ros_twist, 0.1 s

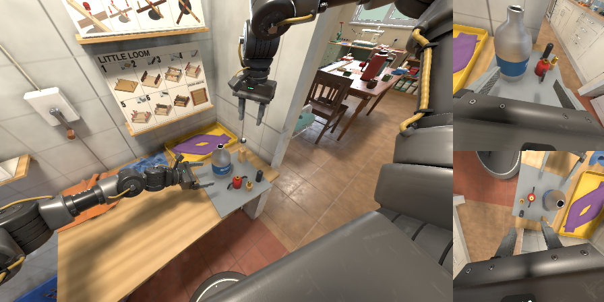R 490 -258 398, -1 0 -100, 78 62 0, 50. L 538 -96 128, 11 -90 -42, -99 -13 0, 110. Base. Head -22 45. Camera 126 -30 668, 66 -26 -70, -37 -93 0

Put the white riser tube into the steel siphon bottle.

right_twist: {linear: {x: 0.042, y: -0.016, z: -0.054}, angular: {x: -0.01, y: -0.06, z: 0.74}}
right_gripper: {position: 0.050}
left_twist: {linear: {x: 0.022, y: -0.025, z: -0.053}, angular: {x: -0.31, y: -0.07, z: 0.35}}
left_gripper: {position: 0.110}
cmd_vel: {linear: {x: 0.000, y: 0.000}, angular: {z: 0.00}}
head: {pan: 0.00, tilt: 0.00}
